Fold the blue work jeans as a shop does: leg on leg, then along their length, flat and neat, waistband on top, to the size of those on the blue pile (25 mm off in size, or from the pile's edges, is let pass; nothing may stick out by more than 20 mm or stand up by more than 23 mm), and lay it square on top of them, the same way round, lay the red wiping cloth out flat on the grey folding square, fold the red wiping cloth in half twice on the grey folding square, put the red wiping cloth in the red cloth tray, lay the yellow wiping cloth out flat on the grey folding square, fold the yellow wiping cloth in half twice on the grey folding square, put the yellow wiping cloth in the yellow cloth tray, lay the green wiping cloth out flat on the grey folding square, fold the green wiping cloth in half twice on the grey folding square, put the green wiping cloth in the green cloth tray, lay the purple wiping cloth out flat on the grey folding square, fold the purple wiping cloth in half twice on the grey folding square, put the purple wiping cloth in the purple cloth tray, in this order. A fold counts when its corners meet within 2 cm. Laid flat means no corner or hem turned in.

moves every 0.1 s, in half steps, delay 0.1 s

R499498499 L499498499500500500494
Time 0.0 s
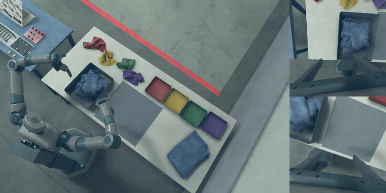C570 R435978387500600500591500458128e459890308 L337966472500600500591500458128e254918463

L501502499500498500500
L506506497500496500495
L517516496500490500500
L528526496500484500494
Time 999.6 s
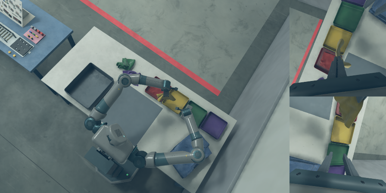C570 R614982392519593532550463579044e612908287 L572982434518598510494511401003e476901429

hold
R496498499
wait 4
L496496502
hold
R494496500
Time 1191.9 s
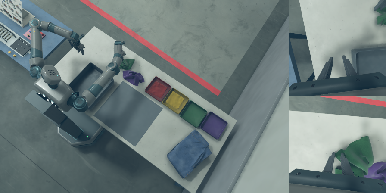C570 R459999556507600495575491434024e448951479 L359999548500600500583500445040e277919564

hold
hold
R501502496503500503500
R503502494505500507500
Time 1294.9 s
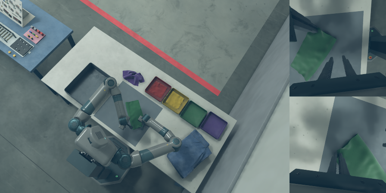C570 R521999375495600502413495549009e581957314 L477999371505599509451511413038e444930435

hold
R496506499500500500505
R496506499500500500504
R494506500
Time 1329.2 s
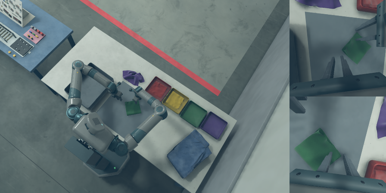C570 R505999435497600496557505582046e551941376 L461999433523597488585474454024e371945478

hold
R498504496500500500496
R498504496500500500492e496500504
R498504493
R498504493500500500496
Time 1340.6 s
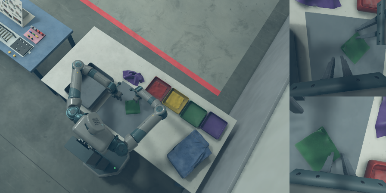C570 R506999436497600496557505582032e551941376 L461999433523597488585474454024e371945478

R497500492507500495500
R497500492507500495497
R497502492 L500498497
R497502492504500498497
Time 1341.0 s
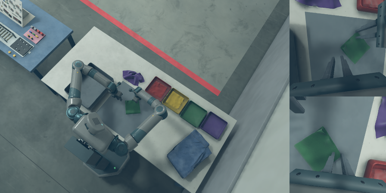C570 R505999436499600499557501582026e551939376 L461999433523597488585474454024e371945478

R497502492503500497500
R497502492503500497497
hold
hold
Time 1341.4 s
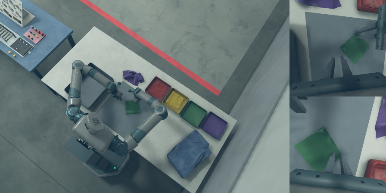C570 R505999435500600501557499582020e552939375 L461999433523597488585474454024e371945478

R500502494
hold
hold
R498502496500500500504
hold
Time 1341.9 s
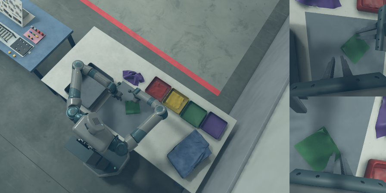C570 R505999435501600501557498582020e552939375 L461999433523597488585474454024e371945478

R500502497500500500497
hold
hold
R500502497503500500497
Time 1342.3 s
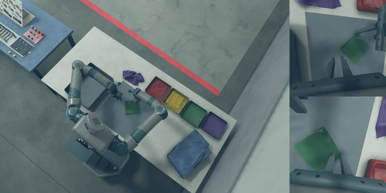C570 R504999435501600501557499582021e552939375 L461999433523597488585474454024e371945478

R500500497506500497500
R501500496511500494500
R503500494514500491500e499486499
R503500494516500488500 Le503498500
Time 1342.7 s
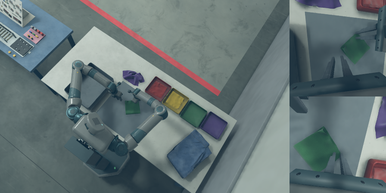C570 R504999435502600503557496582018e552938375 L461999433523597488585474454024e371945478

R500500494518500486500
R500500494518500486500
R498500496519500488500
R498500496521500486500
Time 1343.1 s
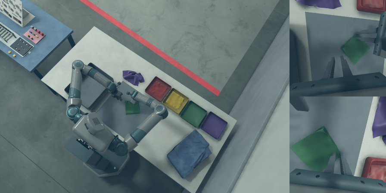C570 R504999434509599512557485581018e551934375 L461999433523597488585474454024e371944478

R498500496522500485500
R498502496522500485500
R498502496521500486500
R498502496517500491500
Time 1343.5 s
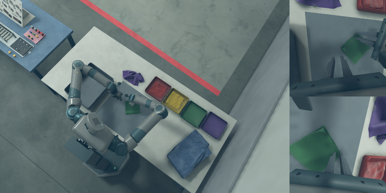C570 R504999434516596523555472579018e551934376 L461999433523597488585474454024e371944478

R500504497512500492500
hold
hold
hold
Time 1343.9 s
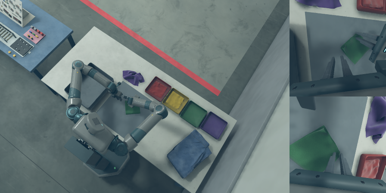C570 R504999434521593530554464576018e551935376 L461999433523597488585474454024e371944478

hold
hold
R500506497500500500497
hold
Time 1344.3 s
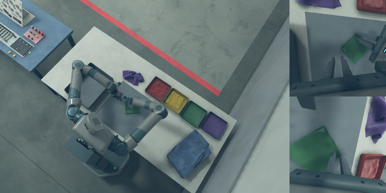C570 R504999434521593530553463576018e551935376 L461999433523597488585474454024e371945478

hold
hold
R498506496501500499497
hold
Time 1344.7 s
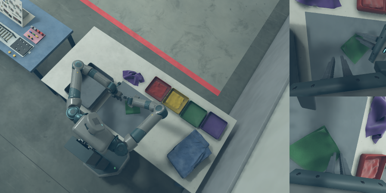C570 R504999434521593530553463576011e551935376 L461999433523597488585474454024e371945478

R497506494500500500497
R497506492
hold
R495504493
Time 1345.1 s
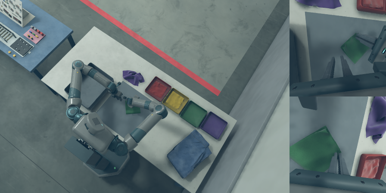C570 R504999434521593530553463576006e550935376 L461999433523597488585474454024e371944478

R497506494
R497506494
hold
hold
R498504496499498501506
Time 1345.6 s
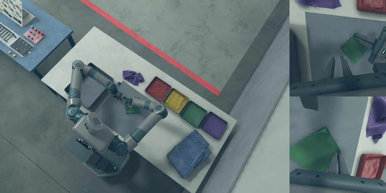C570 R504999433521593530553463576006e550936376 L461999433523597488585474454024e371944478

R498502496497498503511
R500502497493500505500
R501500499490500508506
R503496500488500508500
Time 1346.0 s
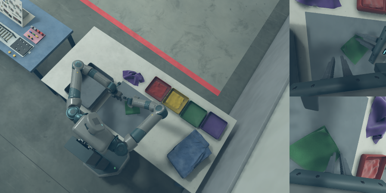C570 R504999433520593530553464577017e551935376 L461999433523597488585474454024e371945478

R503496500486500509505
R503498503485500511500
R503498503482500514504
R504500504479500514500
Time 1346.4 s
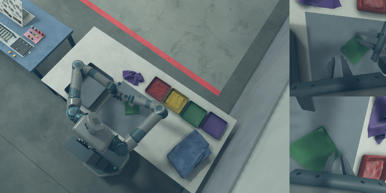C570 R504999434516596523555472579027e551934376 L461999433523597488585474454024e371945478

R503500503477500517505
R503500503477500517500
R501500501480500517500
R501500501481500515500
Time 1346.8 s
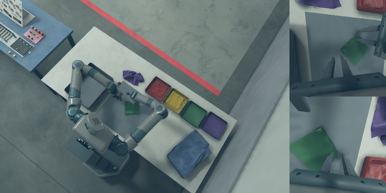C570 R505999435508599511556486581036e551934375 L461999433523597488585474454024e371944478

R500502500484500512500
R500504500486500509500
R499506499489500509505
R500508497490500508500
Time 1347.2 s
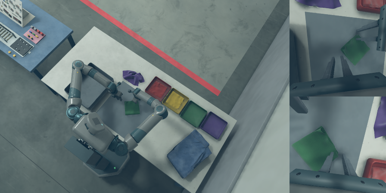C570 R505999435501600501557498582036e551936376 L461999433523597488585474454024e371944478

R500510497492500506497
R500508497493500505500
R501506499494500503500
R501506499
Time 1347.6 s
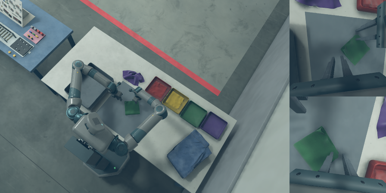C570 R505999435497600496557504582038e551939376 L461999433523597488585474454024e371944478

Re495502506 Le503504500
hold
hold
hold
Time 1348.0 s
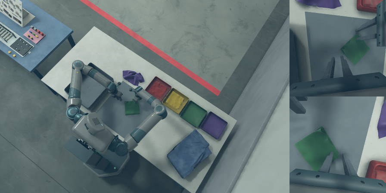C570 R505999435496600495557506582038e550939377 L461999433523597488585474454024e371945478

hold
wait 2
R500504497500500500497
R500504497500500500494
R497504494
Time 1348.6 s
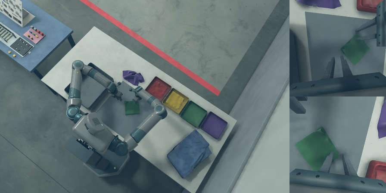C570 R505999435496600495557506582035e550939377 L461999433523597488585474454024e371945478

R498504493500500500496
R497504492
R497504492499500501500
hold
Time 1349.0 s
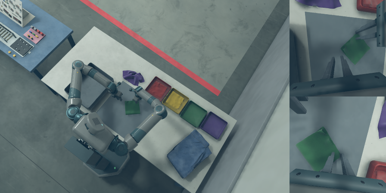C570 R505999435496600494557507582028e550939377 L461999433523597488585474454024e371945478

R497506492499500501495
R497504492499500501500
R495504490497500500497
hold
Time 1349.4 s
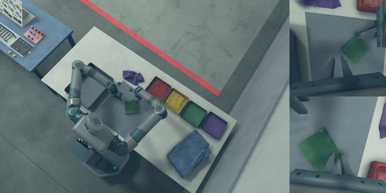C570 R504999434495600494557508582023e551939376 L461999433523597488585474454024e371945478

hold
R498504496499500501500
hold
hold
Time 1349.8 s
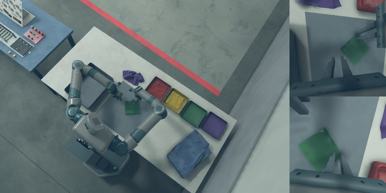C570 R504999433495600492557509582020e550939377 L461999433523597488585474454024e371945478

hold
hold
R500506494500500500497
R498504493
R497506492499500501497
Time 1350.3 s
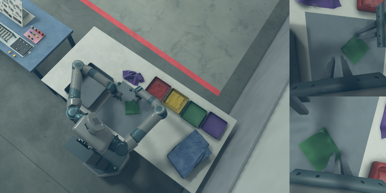C570 R504999433494600492557510582017e551939376 L461999433523597488585474454024e371945478

R497506492497500500496
R497506492496500502500
hold
hold
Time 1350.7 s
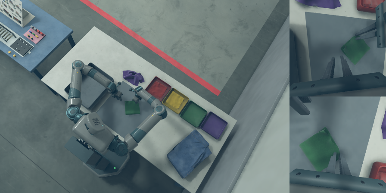C570 R503999433493599491557511582013e550940376 L461999433523597488585474454024e371945478

hold
hold
R498506493500500500497
R498506493499500501505
R498506493
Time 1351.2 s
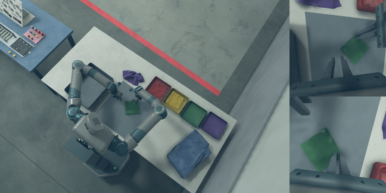C570 R503999433493599490557512582009e550940376 L461999433523597488585474454024e371945478

R498506493496500502508
hold
R498506493496500502507
hold
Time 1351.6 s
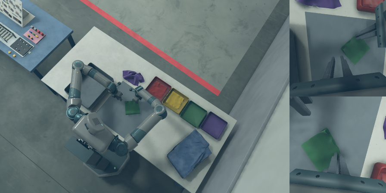C570 R503999432492599488556514581006e550940377 L461999433523597488585474454024e371945478

R498506493499500501507
R498506493500500500500
R498506493500500500490
R498504493
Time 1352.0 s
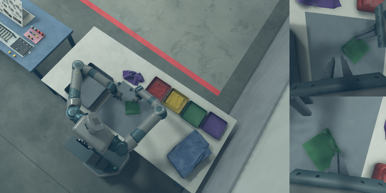C570 R502999432491599488556515581003e550941376 L461999433523597488585474454024e371945478

R498504493
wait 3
R500502494
R498498493
R498492493497500500500
R498486493
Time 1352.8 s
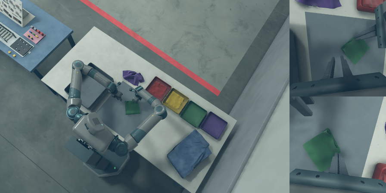C570 R502999431491599488556515581003e551941376 L461999433523597488585474454024e371945478

R500480494496500502500
R500476494
R500474494
R498472496
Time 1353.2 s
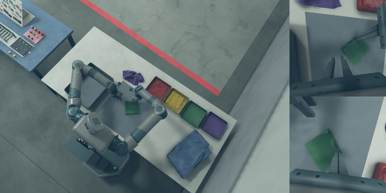C570 R502999431490599486556517581003e551940376 L461999433523597488585474454024e371945478

R498468496
R497464494e500476497
R495462493
R495464493
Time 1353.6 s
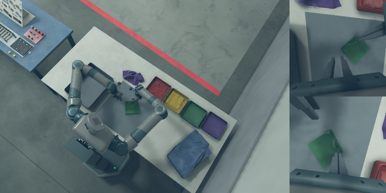C570 R502999430490598486556518581003e551937375 L461999433523597488585474454024e371945478

R495468493
R497478494
R497486494
hold
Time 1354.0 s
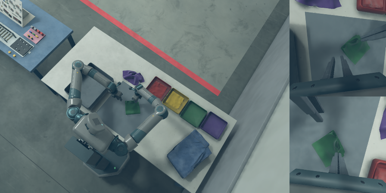C570 R501999430490598486556517581003e551933375 L461999433523597488585474454024e371945478

hold
R500498497
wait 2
R501498496503500500500 L504498504500506500497
R500498494506500497500 L510498512499510499494
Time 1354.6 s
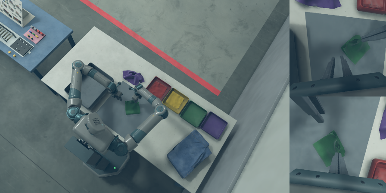C570 R501999429490598485556518581003e552933375 L461999433523597488585474454024e371945478

R498496493511500494500 L517498526497520497500
R495496490516500488500 L524498539496528496497
R491494489521500486500 L531498550496538496500
R490494488523500483500 L537496558495546493497
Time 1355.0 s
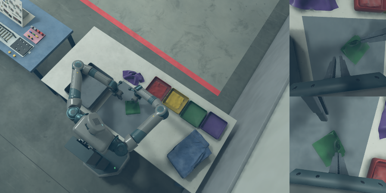C570 R501999429493599490557512582003e552931374 L463999436522596485581473447015e371945478

R490492488526500483500 L540496560495550493500
R492492488526500483500 L541498559494552492500
R492492488526500483500e492470500 L538498551494550492500
R491494489525500485500 L536500544494550495497e544514499
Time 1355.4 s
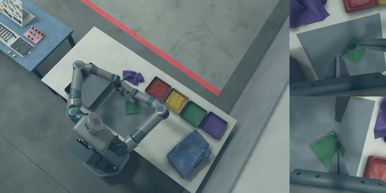C570 R499999427502600503557496582003e552926373 L469999445520595476564469430012e373947478

R492496488523500483500 L537502534494550495500
R492498488525500482500 L541504526493550496500
R495498487527500482500 L548506519493550496500
R495498487527500482500 L553506513493550496500
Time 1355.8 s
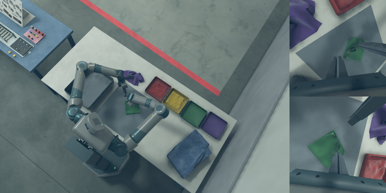C570 R498999426511598516556481581003e550922374 L474999452515593467542464417008e381949477

R494496486527500482500 L558506507493552496500
R494496486526500483500 L561508501491552498492
R494498489522500485500 L561510496493552499500
R495498490519500488500 L559510489493550499500
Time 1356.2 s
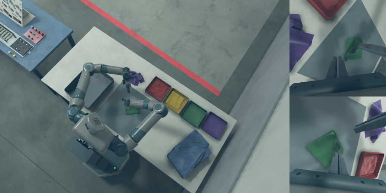C570 R497999424521593530553464576003e548923376 L483999454506591460517459410006e395953475

R495498493514500491500 L553508481494550497500e610516468
R494498495 L547508472494548497500
R497498497506500497500 L542508466494548500500
L541508461494548500500
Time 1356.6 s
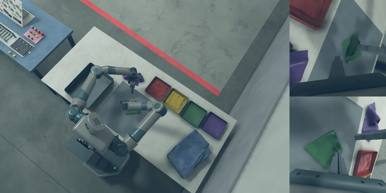C570 R497999423526589537551454573003e547925378 L492999452496589455492455411000e411956471

L539508457496548502500
L539508454496548502500
L537508453496548502500
L535508450496544502500
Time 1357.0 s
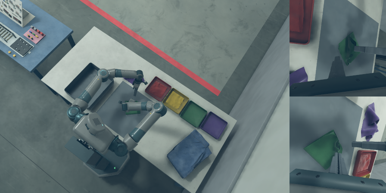C570 R497999423526588538551453572003e546925378 L498999446483588455470452417000e426958464

L530510452497536500500e577506448
L525510455499528501500
L517512461500518500500
L507514466
